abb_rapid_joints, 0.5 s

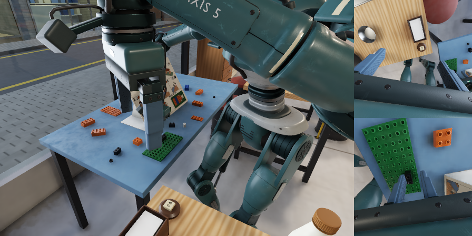R joints 38 66 -80 122 -129 70 30, 287 -269 68, 0 0 -100, 51 -86 0, 30. L joints 86 30 -62 84 83 -115 51, 512 169 410, 0 0 -100, 0 -100 0, 110. Torso joints 427. Base. Camera 598 439 575, -44 -75 -50, -87 50 0
T_ROB_R: MoveAbsJ [37.9,66.4,-80.1,122.3,-129.1,69.7,30.5], vmax, fine, tool0;
T_ROB_R: g_MoveTo 30.5;
T_ROB_L: MoveAbsJ [86.1,30.1,-62.1,83.9,83.3,-115.3,51.5], vmax, fine, tool0;
T_ROB_L: g_MoveTo 110.0;
Set_torso [426.5];
Set_base [0.0,0.0,0.0];

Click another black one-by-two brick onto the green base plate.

T_ROB_R: MoveAbsJ [45.7,56.8,-76.1,104.4,-119.1,73.4,14.8], vmax, fine, tool0;
T_ROB_R: g_MoveTo 34.5;
Set_base [-0.2,0.1,0.0];
